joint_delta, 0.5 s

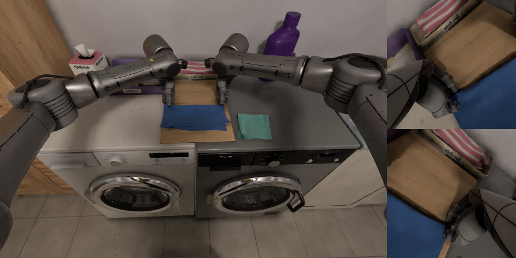R joints 78 36 -80 76 75 -72 58, 744 -116 34, -40 0 -91, 91 -1 -40, 18, tips 16 33 134, 25 67 135, 7 68 135, -11 68 131. L joints 70 32 -65 76 65 -81 57, 736 99 33, -41 0 -91, -91 0 41, 19, tips 16 -33 134, 25 -68 136, 7 -68 136, -11 -68 131. Torso joints 708. Base. Head 0 49. Camera 136 0 554, 65 0 -76, 0 -100 0

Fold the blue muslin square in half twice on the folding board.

R506497504490506495491506t500498500i500503500m500502500r500502500 L508497503486506498491505t500502500i500499500m500498500r500498500 B500500500
